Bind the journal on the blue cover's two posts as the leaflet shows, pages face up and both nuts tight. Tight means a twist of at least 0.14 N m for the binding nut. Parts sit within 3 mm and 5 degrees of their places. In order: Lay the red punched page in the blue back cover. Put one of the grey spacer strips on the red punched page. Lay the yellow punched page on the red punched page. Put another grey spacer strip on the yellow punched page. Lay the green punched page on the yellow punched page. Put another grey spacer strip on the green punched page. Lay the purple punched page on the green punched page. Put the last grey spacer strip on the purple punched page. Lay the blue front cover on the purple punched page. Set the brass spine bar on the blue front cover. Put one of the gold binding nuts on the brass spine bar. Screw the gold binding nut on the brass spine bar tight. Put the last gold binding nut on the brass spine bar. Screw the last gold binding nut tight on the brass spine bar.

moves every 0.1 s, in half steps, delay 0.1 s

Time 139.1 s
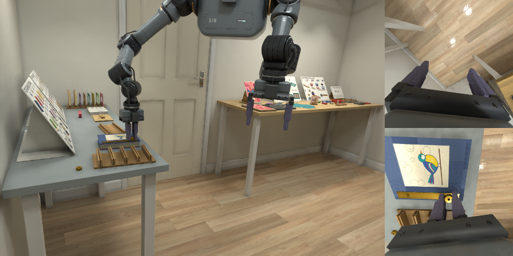C515 R438589514500600500581500558018e420489580 L557544428500600500595500470094e582506513

hold
R500500500500520500500
R500502500500556500500
R500502500500582500500
R500502500500590500500
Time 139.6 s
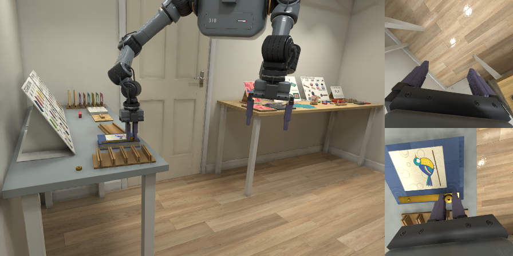C515 R438589514500600500594500533018e422492582 L557544428500600500595500470094e582506513

R500504500500592500500
R500502500500592500500
R500502500500590500500
R500502500500590500500
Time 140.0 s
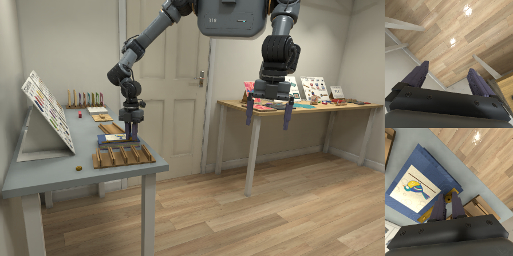C515 R438589515500600500594500465018e426496584 L557544428500600500595500470094e582506513

R500502500500590500500
R502502500500592500500
R502502500500592500500
R502502500500590500500
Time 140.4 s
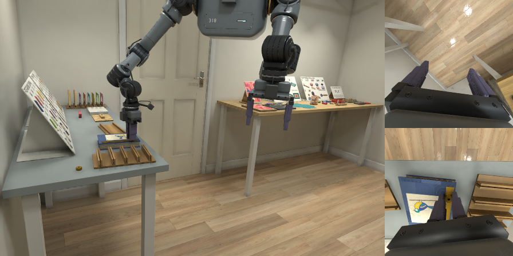C515 R438589515500600500549500413018e432501586 L557544428500600500595500470094e582506513

R502502500500570500515
R502502500500534500508
hold
hold
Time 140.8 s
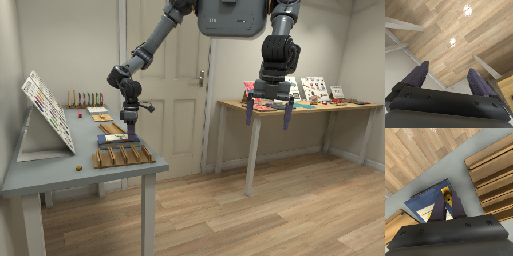C515 R438589515500600500510500401020e435503587 L557544428500600500595500470094e582506513

hold
R500498498
hold
hold
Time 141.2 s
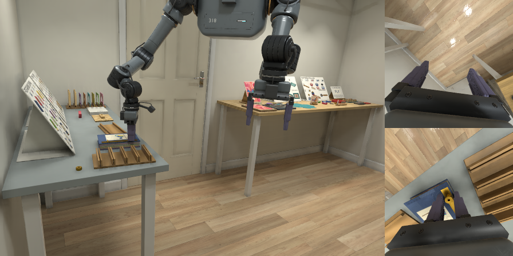C515 R438589515500600500511500401026e435503587 L557544428500600500595500470094e582506513

R500500500500478500500
R500500500500442500500
R498498500500418500500
R500498500500410500500
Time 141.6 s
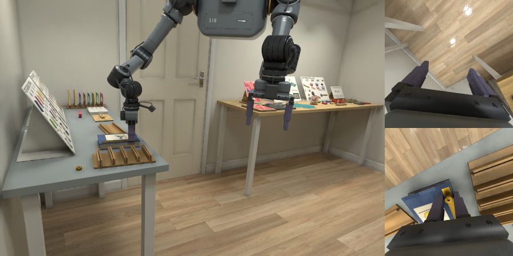C515 R438589514499600500539500408026e432501586 L557544428500600500595500470094e582506513

R500500500500410500500
R500500500500410500500
R500498500500410498500
R500500500500410498500
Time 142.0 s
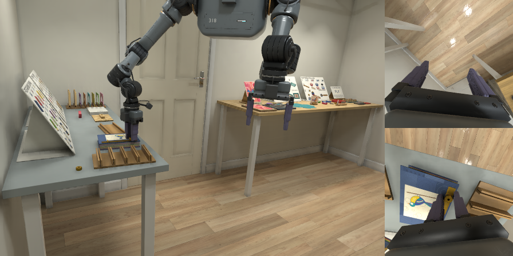C515 R438589514499600500589500454026e426496584 L557544428500600500595500470094e582506513

R500500500500410500500
R500500500500410500500
R500498500500410500500
R500498500500410500500
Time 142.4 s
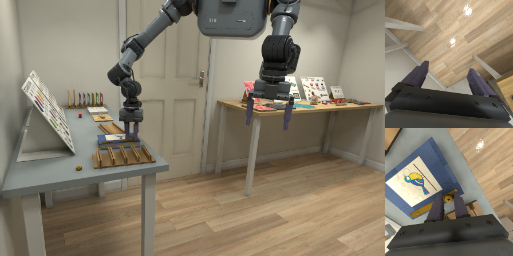C515 R438589514500600500598500521026e422492582 L557544428500600500595500470094e582506513

R500500500500410500500
R500500500500410500500
R500498500500410500500
R500498500500410500500
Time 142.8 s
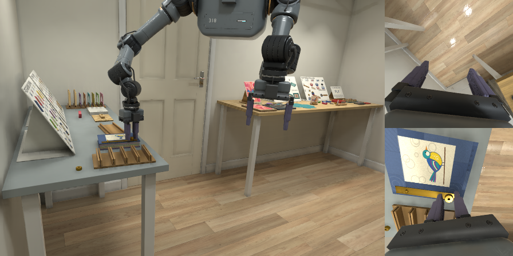C515 R438588514500600500562500579026e419488579 L557544428500600500595500470094e582506513

R500500500500410500500
R500500500500410500500
R500500500500410500500
R500500500500410500500
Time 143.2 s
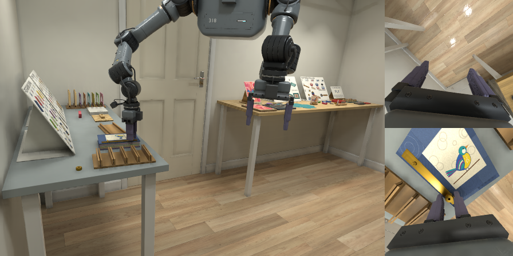C515 R438588514500600500497500600026e417484577 L557544428500600500595500470094e582506513

R500500500500410500500
R500498500500410500500
R500498500500410500500
R500500500500410500500
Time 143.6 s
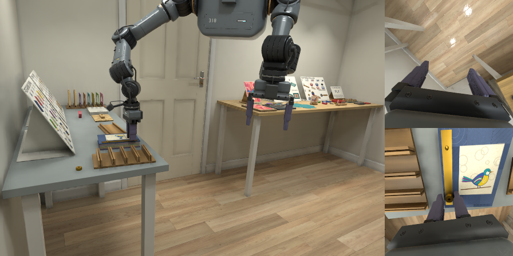C515 R438588514500600500434500575026e415481574 L557544428500600500595500470094e582506513

R500500500500410500500
R500498500500410500500
R500498500500410500500
R500500500500410500500
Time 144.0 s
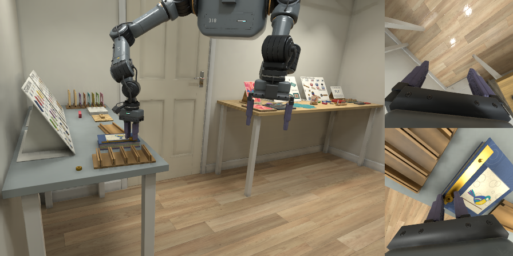C515 R438588514500600500401500516026e413478571 L557544428500600500595500470094e582506513

R500500500500410500500
R500500500500410500500
R500500500500410500500
R500498500502410500500
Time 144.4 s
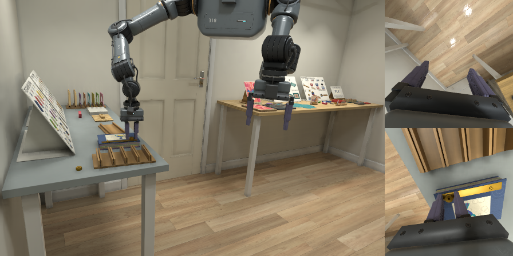C515 R438588514499600500414500449026e412475569 L557544428500600500595500470094e582506513

R500498500502410500500
R500500498500410498500
R500500500500416498474
R498500500500448500500
